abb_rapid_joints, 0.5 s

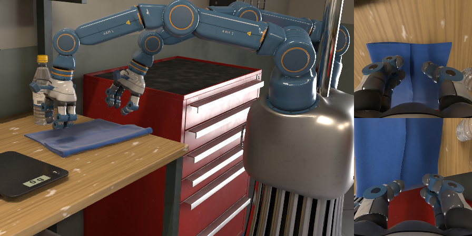R joints -53 88 -17 40 5 44 56, 500 362 954, 28 30 -91, 96 -17 23, 30, tips 0 -27 116, 15 25 117, -15 25 117. L joints 28 61 -30 39 9 62 129, 538 596 953, 9 13 -99, 98 -17 6, 30, tips 0 27 116, 15 -26 117, -15 -26 117. Torso joints 235. Camera -388 1451 1349, 50 -81 -29, -84 -54 6
T_ROB_R: MoveAbsJ [-53.0,87.8,-17.4,40.4,4.6,43.8,55.5], vmax, fine, tool0;
T_ROB_R: g_MoveTo 29.6;
T_ROB_R: Set_thumb [0.0,-26.8,115.9];
T_ROB_R: Set_index [15.3,25.5,117.3];
T_ROB_R: Set_middle [-15.3,25.5,117.3];
T_ROB_L: MoveAbsJ [27.6,60.9,-30.1,39.2,9.4,61.5,128.6], vmax, fine, tool0;
T_ROB_L: g_MoveTo 30.2;
T_ROB_L: Set_thumb [0.0,27.1,115.7];
T_ROB_L: Set_index [15.4,-25.7,117.3];
T_ROB_L: Set_middle [-15.2,-25.6,117.3];
Set_torso [234.8];

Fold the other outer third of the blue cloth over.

T_ROB_R: MoveAbsJ [-55.9,91.0,-15.2,41.0,6.4,45.2,59.1], vmax, fine, tool0;
T_ROB_R: g_MoveTo 29.9;
T_ROB_R: Set_thumb [0.0,-26.7,116.0];
T_ROB_R: Set_index [15.3,25.8,117.5];
T_ROB_R: Set_middle [-15.3,25.5,118.1];
T_ROB_L: MoveAbsJ [28.9,62.1,-31.7,43.5,7.6,62.2,127.0], vmax, fine, tool0;
T_ROB_L: g_MoveTo 30.5;
T_ROB_L: Set_index [14.8,-26.5,117.1];
T_ROB_L: Set_middle [-15.2,-26.1,118.1];
